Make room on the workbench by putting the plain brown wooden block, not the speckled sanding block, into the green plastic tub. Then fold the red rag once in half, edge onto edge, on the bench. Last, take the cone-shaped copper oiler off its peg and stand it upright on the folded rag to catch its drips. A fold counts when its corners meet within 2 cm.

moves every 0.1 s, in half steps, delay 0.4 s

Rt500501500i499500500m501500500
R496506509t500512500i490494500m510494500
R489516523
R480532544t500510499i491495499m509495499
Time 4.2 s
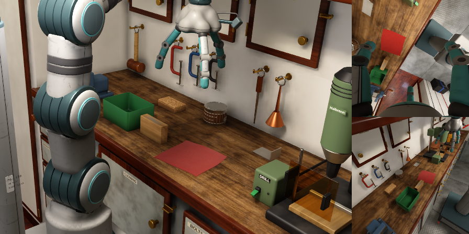C524 R516596551500600500425500434185t500394679i591553679m409553679e451545469

R473544562t500507499i491495499m509495499
R466552575500498500500t500506500i490494500m510494500
R465554578t500506500i490494500m510494500
R466554579t500506500i489494500m511494500
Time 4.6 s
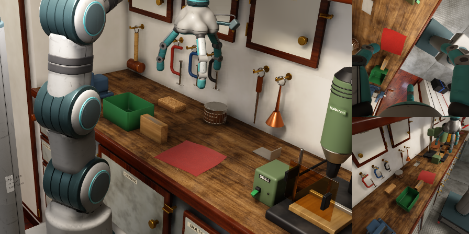C524 R514598555500600500425500434169t500406679i582547679m418547679e451545470

R466554579t500507500i490494500m510494500
R464556580t500508500i490494500m510494500
R464554580502498501500t500509500i489494500m510494500
R464554580t500509500i490494500m510494500
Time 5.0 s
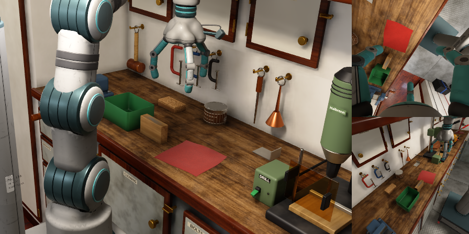C524 R507610571500600499426500433146t500414679i570541679m430540679e454546477

R466556581t500509500i490494500m510494500
R466556579t500509500i490494500m510494500
R466556579t500509500i496498500m504498500
R466554581t500512500i496498500m504498500
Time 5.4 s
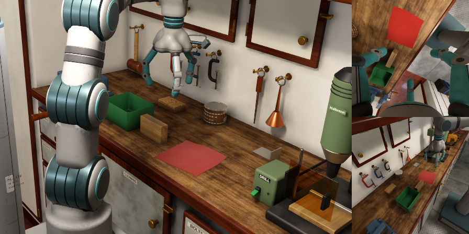C524 R498623591500600499426500432116t500426679i556532679m444532679e456549493

R465556578502498501500t500512500i497498500m503498500
R470560570t500502500i499499500m501499500
R479568554t500506499i489493498m511493498
R487560533t500505500i499499500m502499500
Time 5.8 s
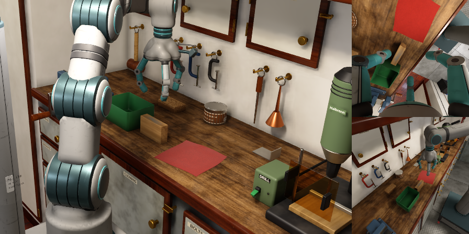C524 R491634607500600499426499433098t500436679i548528679m452528679e456554504

R494542515t500509499i491495498m509495498
R499522504t500502501i504503501m496502501
R500510500
R500504500i505503501m495503501
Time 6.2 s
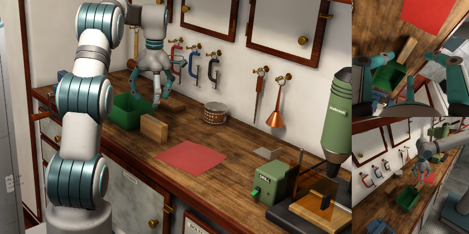C524 R484650621500600499427499432080t500446678i541523678m459523678e456562520

hold
hold
R501502498
R503516499
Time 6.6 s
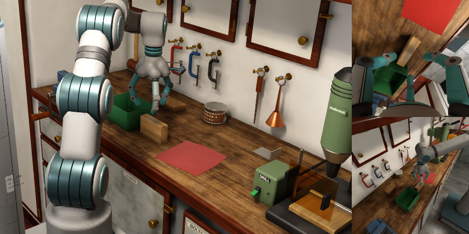C524 R484653621500600500427500432083t500448679i544526679m456525679e456563520

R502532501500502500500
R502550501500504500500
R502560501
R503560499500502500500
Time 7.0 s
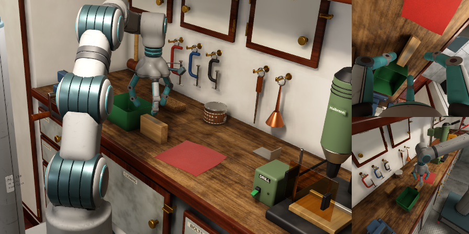C524 R484655621500600500427500432084t500448679i545526679m455526679e456563520

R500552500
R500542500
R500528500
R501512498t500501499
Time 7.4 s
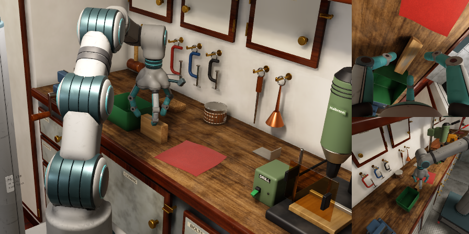C524 R485667621500600500425500433084t500448679i545526679m455526679e456566523

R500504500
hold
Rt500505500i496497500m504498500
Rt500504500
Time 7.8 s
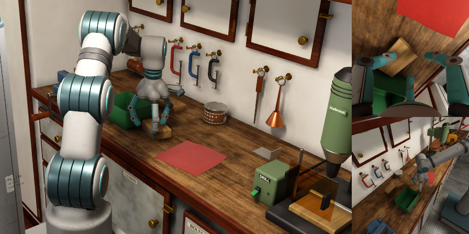C524 R485673621500600500425500434084t500448679i545526679m455526679e456567525

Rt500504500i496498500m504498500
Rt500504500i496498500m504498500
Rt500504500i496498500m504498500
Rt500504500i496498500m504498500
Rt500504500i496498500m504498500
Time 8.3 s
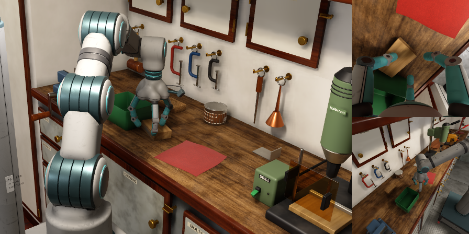C524 R485673621500600500425500434076t500453679i542524679m458524679e456567525

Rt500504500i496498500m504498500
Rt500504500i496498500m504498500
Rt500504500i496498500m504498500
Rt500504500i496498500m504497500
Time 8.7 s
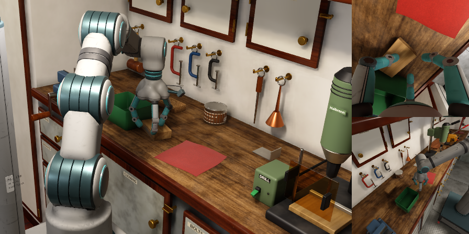C524 R485673621500600500425500434067t500457678i537521679m463522679e456567525

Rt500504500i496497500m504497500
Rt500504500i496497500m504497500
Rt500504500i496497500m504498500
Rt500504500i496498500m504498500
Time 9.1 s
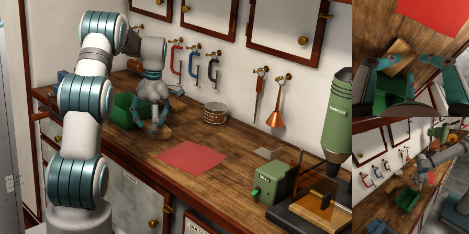C524 R485673621500600500425500434058t500462678i533519679m467519679e456567525

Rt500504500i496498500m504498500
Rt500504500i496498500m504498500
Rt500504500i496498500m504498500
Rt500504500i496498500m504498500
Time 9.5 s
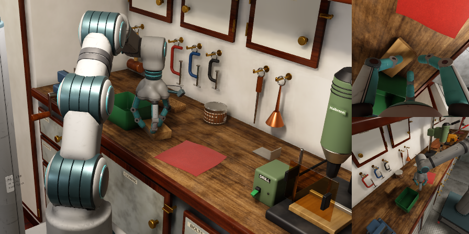C524 R485673621500600500425500434045t500467678i528516679m472516679e456567525

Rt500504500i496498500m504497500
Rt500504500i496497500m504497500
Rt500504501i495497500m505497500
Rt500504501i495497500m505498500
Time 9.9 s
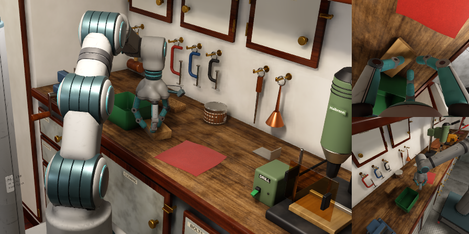C524 R485673621500600500425500434035t500473678i523513679m476514679e456567525

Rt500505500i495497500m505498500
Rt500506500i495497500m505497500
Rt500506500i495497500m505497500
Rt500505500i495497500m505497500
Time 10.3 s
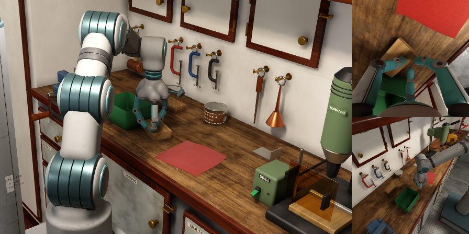C524 R485673621500600500425500434024t500478679i518510679m481510679e456567525

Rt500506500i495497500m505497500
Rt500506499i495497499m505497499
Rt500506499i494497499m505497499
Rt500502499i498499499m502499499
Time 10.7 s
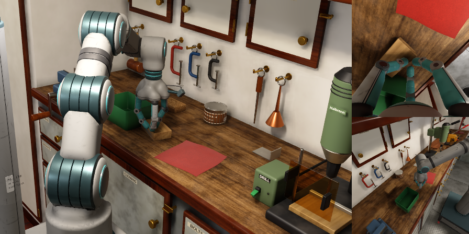C524 R485673621500600500425500434013t500484679i513508679m486508679e456567525

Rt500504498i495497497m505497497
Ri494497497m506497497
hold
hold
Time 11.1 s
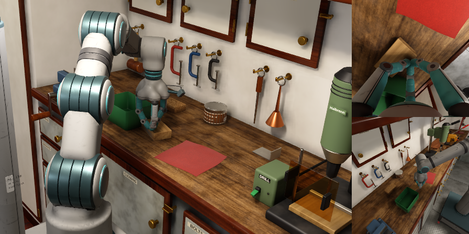C524 R485673621500600500425500434000t500490679i508505680m492505679e456567525

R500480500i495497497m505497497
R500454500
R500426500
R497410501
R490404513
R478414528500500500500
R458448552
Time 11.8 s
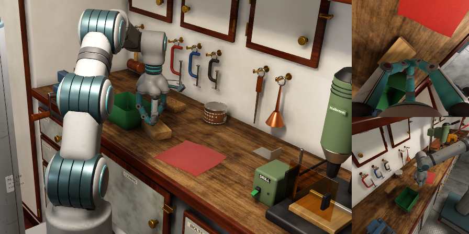C524 R485664621500600500425500434000t500490679i508504680m492505679e456565522

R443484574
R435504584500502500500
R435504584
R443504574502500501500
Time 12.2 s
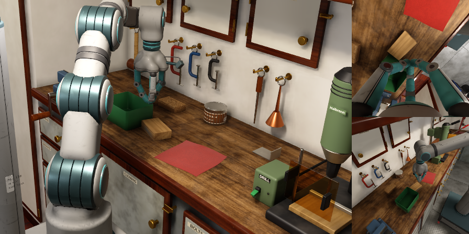C524 R479646628500600501425501434000t500490679i508504680m492504679e454565524

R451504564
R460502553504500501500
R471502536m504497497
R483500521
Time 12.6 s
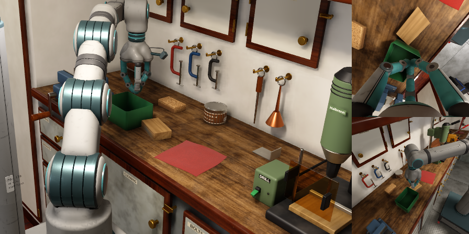C524 R467647643501600500425501434000t500490679i508504680m492504679e450576536

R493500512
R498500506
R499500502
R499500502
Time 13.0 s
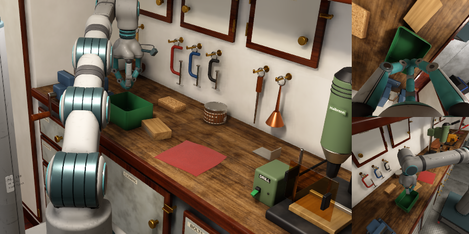C524 R459647653500600502425501434000t500490679i508504680m492504679e447589546

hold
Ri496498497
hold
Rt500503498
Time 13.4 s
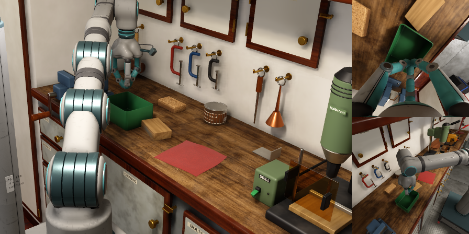C524 R458647655500600502425501434000t500490679i508504679m491504679e446592548

R503500497500504500500t500497500i501501499m499501499
R509500493500512500500t500472504i524514504m476514504
R518500488500520500500t500446503i548528503m452528503
R526502484500528500500t500447500i550529500m449529500
R531502482500532500500t500468497m466520497
R532502480498534499500t500483496i518510496m483510496
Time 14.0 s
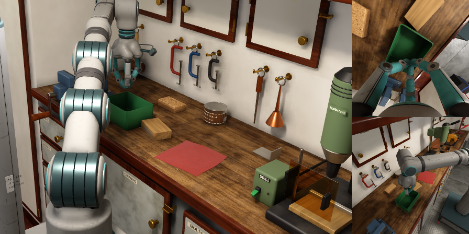C524 R459647654500600502422501437012t500483680i513507680m487507679e447591547

R533502481498536499500t500492498
R533502481500536500500m497502499
R534502479500536500500
R532502478500536500500i500501500
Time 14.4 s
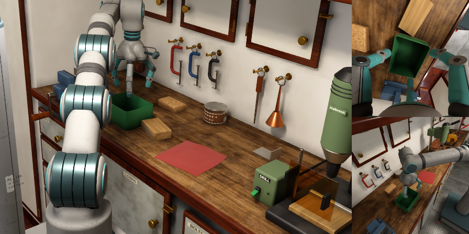C524 R465648651500600502411501454118t500432680i560534680m440534680e449587544

R534502479500536500500
R533502481499536502500
R532502480497536501500
R532502480498536499500
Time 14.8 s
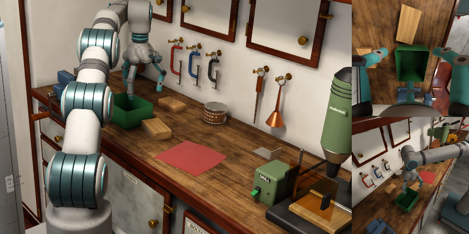C524 R473649646500600501401501484130t500425679i565537679m436537679e452581540

R532502480500536500500
R534502479500536500500
R534502479498536499500
R532502480498536499500
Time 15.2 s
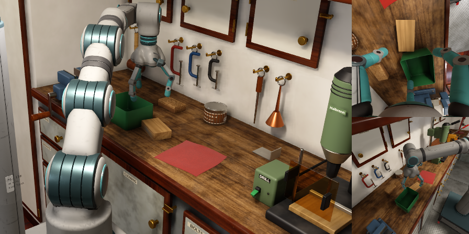C524 R480649642500600500401500512130t500425679i564538679m436537679e455578537

R531512482500534500500
R530528484500530500500
R520540487500522500500
R509534493500510500500
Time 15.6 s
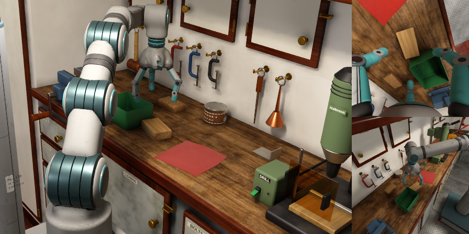C524 R487650638500600500407500536130t500425679i564538679m436537679e457576535

R503524499
R500516500
hold
R500500500
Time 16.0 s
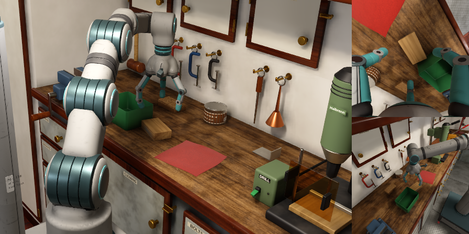C524 R492657635500600500416500554130t500425679i564538679m436537679e460574533

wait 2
R498516499
R498532499
R499550497
R498560499
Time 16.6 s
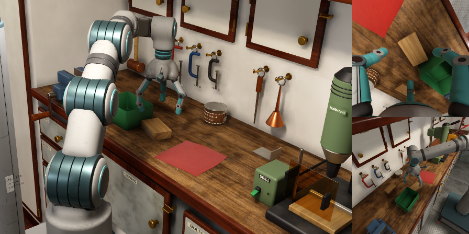C524 R492659635500600500416500554130t500425679i564538679m436537679e460575533

R498562499
R498552499
R500536500
R500528500
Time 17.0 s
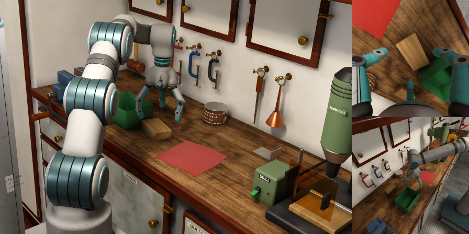C524 R492669634500600500416500554130t500425679i564538679m436537679e460577535

hold
R500504500
hold
Rt500505500i496497500m504498500
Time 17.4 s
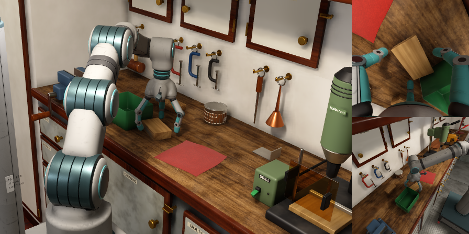C524 R492678634500600500416500554130t500425679i564538679m436537679e460579536

hold
Ri496497500m504498500
Rt500502500i496498500m504498500
Rt500503500i496498500m504497500
Rt500504500i496498500m504497500
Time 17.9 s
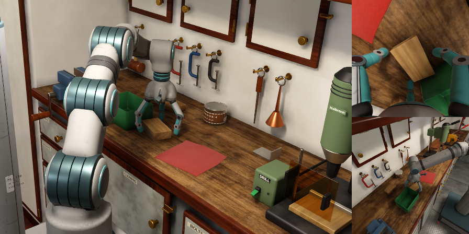C524 R492679634500600500416500554123t500429679i562536679m438536679e460579536

Rt500505500i496497500m504497500
Rt500505500i496497500m504498500
Rt500505500i496498500m505498500
Rt500505500i496498500m505498500
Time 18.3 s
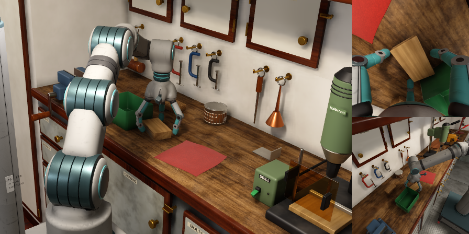C524 R492679634500600500416500554114t500432679i558533679m442533679e460579536

Rt500505500i496498500m504498500
Rt500505500i496498500m504498500
Rt500505500i496498500m504498500
Rt500505500i499500500m504498500
